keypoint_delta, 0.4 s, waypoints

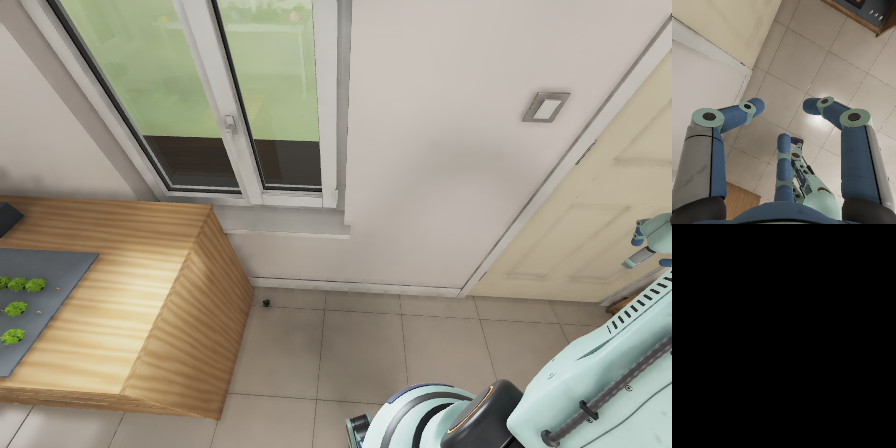R 699 517 341, 34 93 15, -8 19 -98, 51, tips 0 -34 146, 29 16 147, -29 17 147. Base. Head -12 50. Camera 1570, 0 77 64, 100 0 0

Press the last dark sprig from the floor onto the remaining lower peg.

R501599498500501504499502495t500500500i499500500m500500500 B500500500
